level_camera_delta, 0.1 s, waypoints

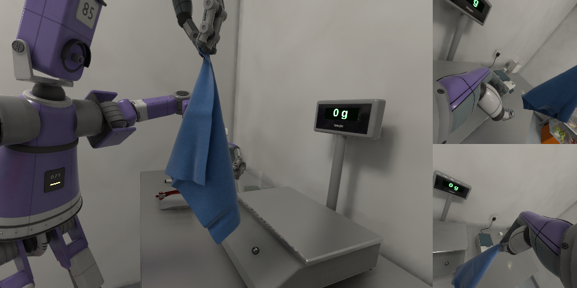R -17 -93 315, 27 96 -7, 92 -28 -27, 0, tips 14 41 125, 18 51 126, 3 48 126, -12 47 122. L 18 148 488, -23 38 -90, -97 0 25, 41, tips 15 -19 125, 21 -75 126, 4 -75 125, -13 -75 122. Camera 1290, 1 17 98, 100 -4 0

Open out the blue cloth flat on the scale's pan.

R500501499500500500500t504523490i501484493m502493496r500501500 L499500499500500500499t500500500i500501499m500500500r500501500
